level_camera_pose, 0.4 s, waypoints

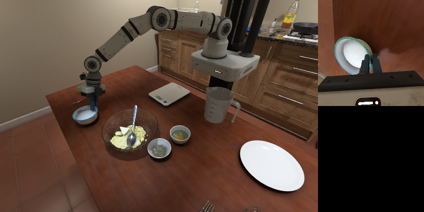R -355 479 610, -17 94 -29, 45 34 83, 7. Camera 532, -2 62 79, 100 3 0
R411620402483594471545534583007

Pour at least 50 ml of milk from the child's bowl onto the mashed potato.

R423602400487595472530530590000
